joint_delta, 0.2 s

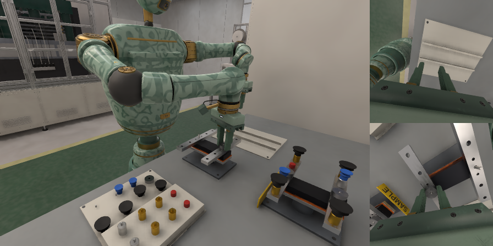R joints 81 14 -83 83 -141 111 140, 489 -29 99, 0 0 -100, -95 30 0, 27. L joints 106 65 -107 129 118 -98 4, 366 271 150, 0 0 -100, 100 1 0, 37. Torso joints 364. Base. Camera 754 -508 393, -63 67 -38, 72 69 2

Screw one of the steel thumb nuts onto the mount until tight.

R498499503498496504522490 B500500500
